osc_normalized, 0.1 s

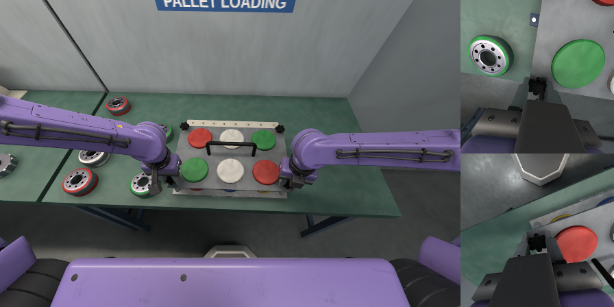R 351 -189 100, 0 0 -100, 22 97 0, 34. L 366 195 107, 0 0 -100, -4 -100 0, 34. Base. Head 0 57. Camera 120 1 647, 54 0 -84, 0 -100 0

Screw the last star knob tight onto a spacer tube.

[0.000, -0.004, 0.000, 0.003, -0.001, -0.323, 0.55, 0.000, -0.005, -0.007, 0.001, -0.001, -0.330, 0.56, 0.000, 0.000, 0.000, 0.000, 0.000]
